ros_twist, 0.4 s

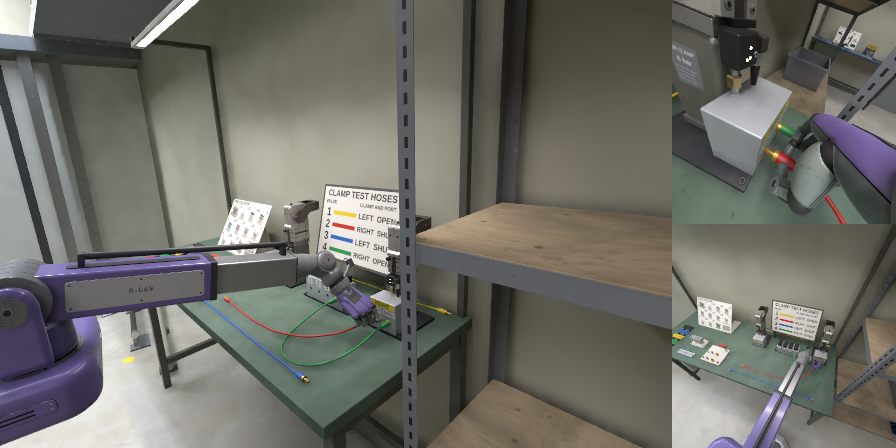R 814 -94 36, 33 10 -94, 15 -99 -5, 0, tips 18 35 105, 19 59 104, 7 33 70, -8 29 63, -17 31 56. Base. Camera 223 -861 586, 53 82 -24, 83 -55 -6

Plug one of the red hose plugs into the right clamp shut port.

twist: {linear: {x: 0.006, y: 0.000, z: 0.000}, angular: {x: 0.00, y: -0.01, z: 0.03}}
gripper: {position: 0.000}
thumb: {thumb_x: 0.000, thumb_y: 0.000, thumb_z: 0.000}
index: {index_x: 0.000, index_y: 0.000, index_z: 0.000}
middle: {middle_x: 0.000, middle_y: 0.000, middle_z: 0.000}
ring: {ring_x: 0.000, ring_y: 0.000, ring_z: 0.000}
little: {little_x: 0.000, little_y: 0.000, little_z: 0.000}
cmd_vel: {linear: {x: 0.000, y: 0.000}, angular: {z: 0.000}}
